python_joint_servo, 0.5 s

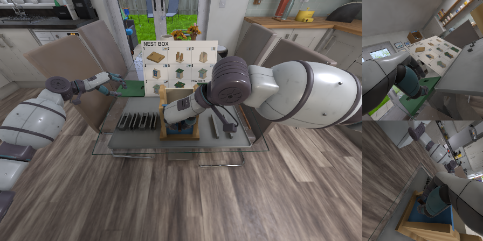R joints 113 47 -76 132 72 -60 -11, 581 8 105, 35 0 -94, -1 100 0, 6, tips 21 39 153, 24 77 155, 9 54 93. L joints 69 45 -16 83 106 -50 -55, 885 337 68, 43 -49 -76, -52 56 -65, 30, tips 22 -33 153, 30 -83 155, 5 -83 154. Torso joints 280. Base. Head 0 46. Camera 258 1 470, 69 0 -72, 0 -100 0
right.servo_j([1.964, 0.823, -1.325, 2.310, 1.260, -1.044, -0.191])
right.gripper.move(0.006)
right.move_thumb(0.021, 0.039, 0.153)
right.move_index(0.024, 0.077, 0.155)
right.move_middle(0.009, 0.054, 0.093)
left.servo_j([1.207, 0.788, -0.276, 1.452, 1.846, -0.877, -0.954])
left.gripper.move(0.030)
left.move_thumb(0.022, -0.033, 0.153)
left.move_index(0.030, -0.083, 0.155)
left.move_middle(0.005, -0.083, 0.154)
torso.move(0.280)
base.move(0.000, 0.000, 0.000)
head.move(0.001, 0.802)

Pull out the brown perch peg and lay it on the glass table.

right.servo_j([1.965, 0.822, -1.325, 2.310, 1.260, -1.045, -0.190])
right.gripper.move(0.000)
right.move_thumb(0.021, 0.044, 0.153)
right.move_index(0.024, 0.069, 0.155)
left.servo_j([1.415, 0.957, -0.510, 1.676, 1.432, -0.917, -0.280])
left.move_thumb(0.021, -0.032, 0.153)
left.move_middle(0.006, -0.083, 0.154)
